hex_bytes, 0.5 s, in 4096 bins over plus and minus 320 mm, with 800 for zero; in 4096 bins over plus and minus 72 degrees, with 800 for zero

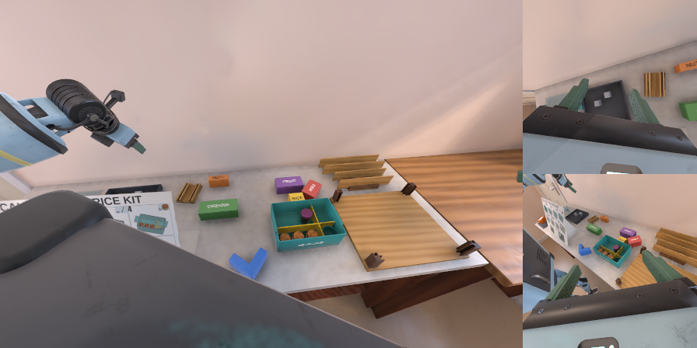R 411 200 161, -70 50 51, 59 0 81, 110. L -428 313 481, -20 82 53, 87 40 -28, 74. Base. Camera 1445, 0 68 73, 100 0 0

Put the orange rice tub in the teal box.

8008008008008008000005AE4A78728D2763694543800800800
